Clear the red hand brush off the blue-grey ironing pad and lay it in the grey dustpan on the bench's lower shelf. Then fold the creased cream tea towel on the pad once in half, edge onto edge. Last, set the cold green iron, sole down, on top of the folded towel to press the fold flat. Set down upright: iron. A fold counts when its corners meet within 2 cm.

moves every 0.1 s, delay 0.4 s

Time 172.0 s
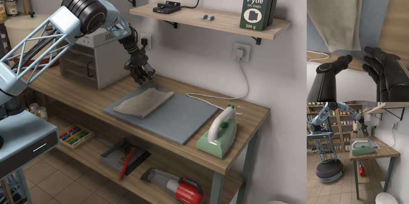C530 R491672610536592513426520564031t500472676i530525678m500526678r470525678e443558499

R520515488
R517513490
R513510491
R510508492
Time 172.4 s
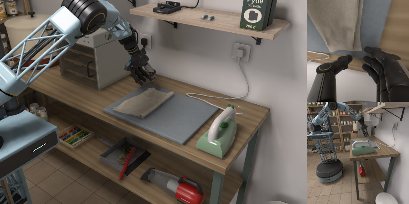C530 R493673609536592513426520564031t500472676i530525678m500526678r470525678e443558498

R505505495
hold
hold
hold
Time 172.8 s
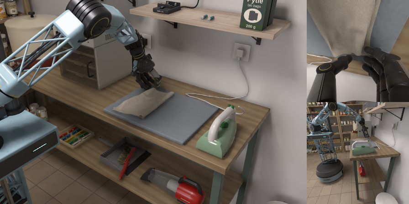C530 R500678604536592513426520564031t500472676i530525678m500526678r470525678e447561496

R501500500
hold
R500501500
R500502500
hold
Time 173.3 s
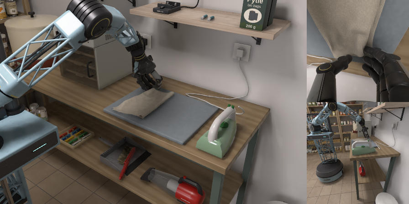C530 R500679604536592513426520564031t500472676i530525678m500526678r470525678e448561496

hold
Ri500501500
R501501500
R501502500
